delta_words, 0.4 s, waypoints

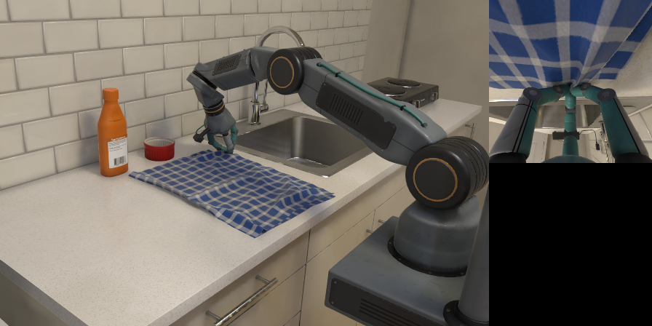R -23 487 1374, 28 90 33, -36 -22 91, 0, tips 0 -9 143, 7 5 143, -6 3 142. Camera 1412, 2 36 93, 100 -5 0

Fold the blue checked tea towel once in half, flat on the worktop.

R left 2 near 1 close 1t500502501i498497500m501500501
